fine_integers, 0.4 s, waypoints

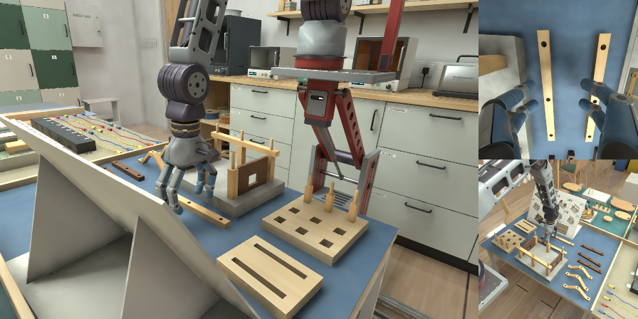R 753 20 45, 0 0 -100, 100 4 0, 69, tips 19 -43 146, 18 43 146, -18 42 146, -18 -42 147. Base. Camera 1093 470 356, -70 -62 -36, -67 74 3
75280,1997,4540,-21736,-22656,18,6937,1862,-4274,14625,1842,4263,14616,-1842,4247,14629,-1842,-4246,14652,0,0,0

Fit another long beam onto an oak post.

75307,2197,1669,-21743,-22664,2,6955,1861,-4287,14625,1842,4252,14621,-1842,4277,14630,-1842,-4276,14654,2,0,0
